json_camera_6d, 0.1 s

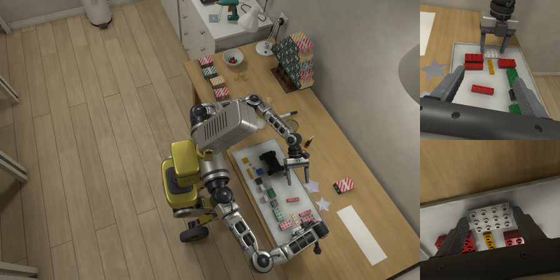R 447 457 1393, -8 37 93, -92 33 -21, 71. L 431 204 1383, 11 99 1, -99 11 -8, 78. Base. Camera 1454, 2 -48 -88
{"right": {"position": [0.447, 0.457, 1.393], "rotation": [0.381, 0.870, -0.313, -0.921, 0.329, -0.208], "gripper": 0.071}, "left": {"position": [0.431, 0.204, 1.383], "rotation": [0.084, 0.003, -0.996, -0.990, 0.113, -0.083], "gripper": 0.078}, "base": [0.000, 0.000, 0.000]}

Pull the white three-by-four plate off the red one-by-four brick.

{"right": {"position": [0.452, 0.439, 1.356], "rotation": [0.381, 0.871, -0.310, -0.922, 0.330, -0.204], "gripper": 0.071}, "left": {"position": [0.431, 0.204, 1.382], "rotation": [0.083, 0.003, -0.997, -0.990, 0.115, -0.082], "gripper": 0.078}, "base": [0.000, 0.000, 0.000]}
